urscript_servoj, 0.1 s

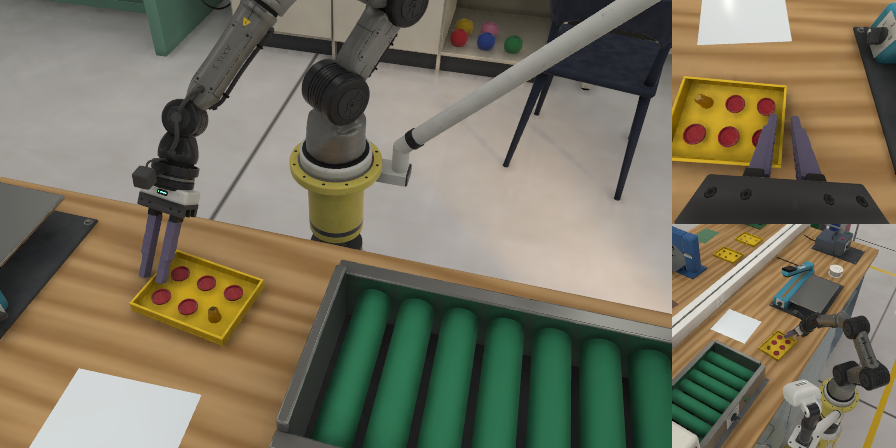R joints 38 -43 94 81 -128 -23 -75, 355 -187 15, 60 -8 -80, -14 -99 0, 20. Camera 857 253 698, -69 -20 -69, -28 96 -1
servoj([0.6677, -0.7466, 1.6452, 1.4143, -2.2279, -0.3953, -1.3142])
rq_move(193)

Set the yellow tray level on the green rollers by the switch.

servoj([0.6680, -0.7495, 1.6507, 1.4124, -2.2240, -0.3945, -1.3182])
